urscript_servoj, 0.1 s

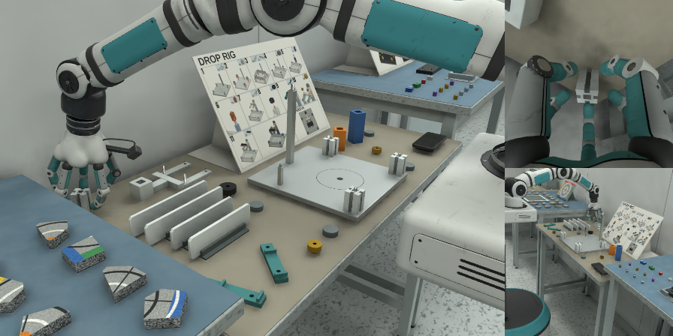R joints -17 68 49 0 52 -56, 802 225 40, 20 5 -98, 27 96 11, 60, tips 0 -38 147, 36 -12 147, 22 31 147, -23 30 147, -36 -11 147. Torso joints 626. Base. Camera 36 642 471, 56 -71 -42, -79 -62 0
servoj([-0.2955, 1.1799, 0.8471, -0.0064, 0.9054, -0.9840])
rq_move(159)
set_thumb([0.000, -0.038, 0.147])
set_index([0.036, -0.012, 0.147])
set_middle([0.022, 0.031, 0.147])
set_ring([-0.023, 0.030, 0.147])
set_little([-0.036, -0.011, 0.147])
set_torso([0.626])
set_base([0.000, 0.000, 0.0000])

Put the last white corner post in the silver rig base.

servoj([-0.2957, 1.1809, 0.8462, -0.0066, 0.9056, -0.9837])
rq_move(162)
set_thumb([0.000, -0.036, 0.147])
set_index([0.034, -0.011, 0.147])
set_middle([0.021, 0.029, 0.147])
set_ring([-0.022, 0.029, 0.147])
set_little([-0.034, -0.011, 0.147])
set_base([0.000, 0.000, -0.0003])
